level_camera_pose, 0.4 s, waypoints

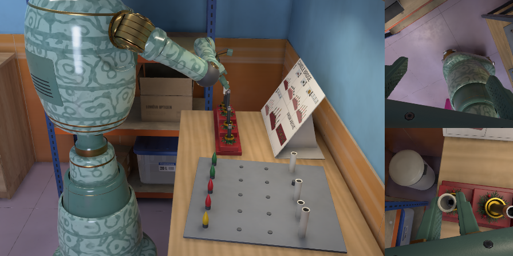R 155 697 1736, 47 87 16, 32 0 -95, 21. L -297 638 1892, 0 100 0, 73 0 -69, 110. Base. Camera 849, 1 47 88, 100 -1 0
R539674684547587516532500405021 L426660723500600500573500431110 B500500500

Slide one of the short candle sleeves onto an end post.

R539675684547587516532500405015 L426659723500600500572500431110
